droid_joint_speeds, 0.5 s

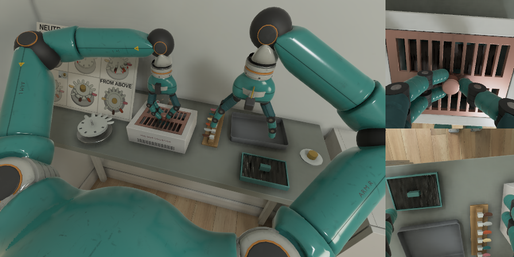R joints 140 71 -55 111 124 -115 -7, 410 -157 978, 0 0 -100, 0 100 0, 126, tips 0 -75 146, 12 74 147, -12 74 147. L joints 151 63 -91 101 -63 91 -19, 498 100 884, -1 0 -100, 4 -100 0, 12, tips 0 18 145, 12 -10 146, -12 -11 146. Torso joints 241. Base. Camera -19 -130 1326, 73 17 -67, 28 -96 6

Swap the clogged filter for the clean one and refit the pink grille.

[0.00, 0.00, 0.00, 0.00, 0.00, 0.00, 0.00, 0.00, 0.000, 0.000, 0.000, 0.000, 0.000, 0.000, 0.000, 0.000, 0.000, 0.03, 0.00, 0.02, -0.04, 0.03, 0.05, -0.01, 1.00, 0.000, -0.004, -0.002, 0.000, 0.003, -0.002, 0.000, 0.004, -0.002, 0.000, 0.000, 0.000, 0.000]
